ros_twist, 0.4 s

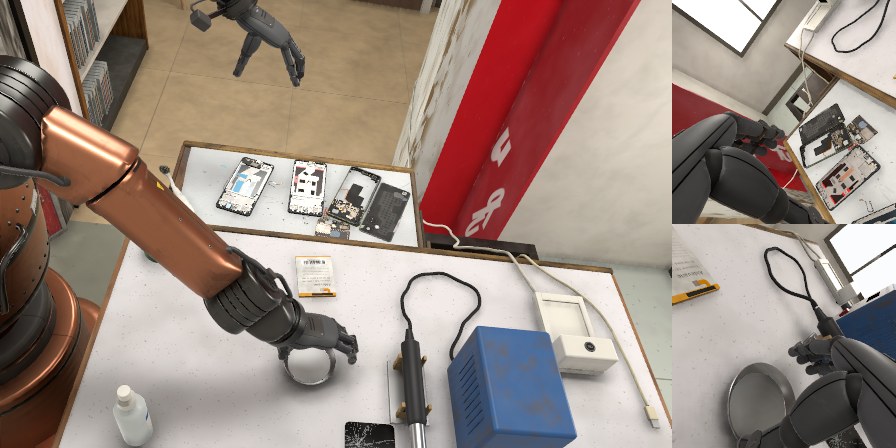R 675 -181 105, 0 0 -100, 98 21 0, 81, tips 12 -1 104, 19 97 100, 3 103 102, -11 98 98. L 561 216 304, 0 0 -100, -100 0 0, 81, tips 13 10 103, 18 -89 104, 3 -89 105, -11 -90 102. Camera 607 -564 836, 11 66 -75, 99 1 15

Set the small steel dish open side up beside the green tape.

right_twist: {linear: {x: -0.009, y: -0.006, z: -0.033}, angular: {x: 0.00, y: 0.00, z: 0.00}}
right_gripper: {position: 0.080}
right_thumb: {thumb_x: 0.000, thumb_y: 0.000, thumb_z: 0.000}
right_index: {index_x: 0.000, index_y: 0.007, index_z: -0.002}
right_middle: {middle_x: 0.000, middle_y: 0.004, middle_z: 0.001}
right_ring: {ring_x: 0.000, ring_y: 0.000, ring_z: 0.000}
left_twist: {linear: {x: 0.000, y: 0.000, z: 0.000}, angular: {x: 0.00, y: 0.00, z: 0.00}}
left_gripper: {position: 0.081}
left_thumb: {thumb_x: 0.000, thumb_y: 0.000, thumb_z: 0.000}
left_index: {index_x: 0.000, index_y: 0.000, index_z: 0.000}
left_middle: {middle_x: 0.000, middle_y: 0.000, middle_z: 0.000}
left_ring: {ring_x: 0.000, ring_y: 0.000, ring_z: 0.000}
